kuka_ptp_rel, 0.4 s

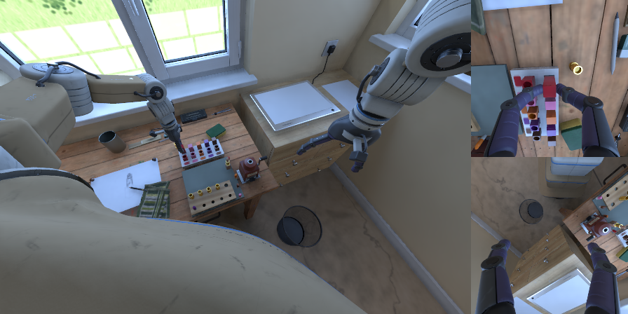R joints 109 11 -100 93 -83 18 81, 390 -123 298, 0 0 -100, 0 100 0, 126, tips 0 -74 146, 0 74 147. L joints 74 50 -101 74 -64 -4 -23, 394 433 66, 0 0 -100, 73 68 0, 15, tips 0 17 145, 0 -16 146. Torso joints 564. Base. Camera 83 28 670, 50 20 -84, 37 -93 0

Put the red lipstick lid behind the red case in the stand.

L: PTP_REL {A1 -1.07, A2 -0.79, A3 -0.22, A4 -1.59, A5 1.19, A6 0.13, A7 -0.70}
L: GRIP(0.6)
